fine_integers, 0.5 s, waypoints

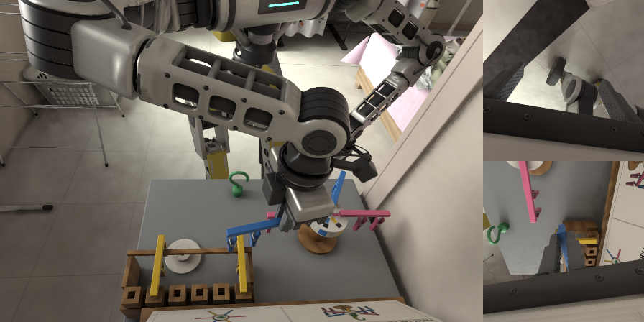R 471 -178 999, 0 0 -100, 98 -18 0, 11. L 218 250 642, 0 0 -100, 26 -97 0, 110. Base. Camera 642 -372 1405, -57 34 -74, 43 90 7
47055,-17785,99928,-24126,-20056,41,1091,21849,25041,64192,31139,4091,13,11000,0,0,0

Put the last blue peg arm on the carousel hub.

48094,-9278,99230,-17069,-26355,-100,0,21853,25046,64192,31137,4093,14,11000,-3,-5,-2
